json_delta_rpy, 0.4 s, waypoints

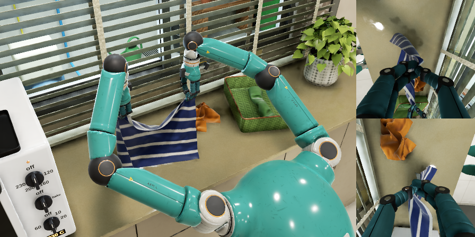R 553 13 243, 4 5 -100, -99 -9 -5, 0, tips 0 -3 145, 12 1 145, -12 8 147. L 521 302 299, 29 -11 -95, 96 2 29, 0, tips 0 5 144, 12 -5 147, -12 1 145. Base. Camera -439 632 1055, 68 -39 -62, -51 -86 -1

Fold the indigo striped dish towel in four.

{"right": {"position": {"x": 11.1, "y": -21.3, "z": 52.6}, "rotation": {"roll": 2.9, "pitch": -3.1, "yaw": -4.5}, "thumb": {"thumb_x": 0.0, "thumb_y": 9.9, "thumb_z": -5.2}, "index": {"index_x": 0.0, "index_y": -4.5, "index_z": -2.2}, "middle": {"middle_x": 0.0, "middle_y": -10.8, "middle_z": -4.8}}, "left": {"position": {"x": 34.3, "y": 47.0, "z": 5.3}, "rotation": {"roll": 5.7, "pitch": -3.9, "yaw": 1.1}, "thumb": {"thumb_x": 0.0, "thumb_y": -7.6, "thumb_z": -3.8}, "index": {"index_x": 0.0, "index_y": 8.4, "index_z": -4.0}, "middle": {"middle_x": 0.0, "middle_y": 4.2, "middle_z": -2.0}}}
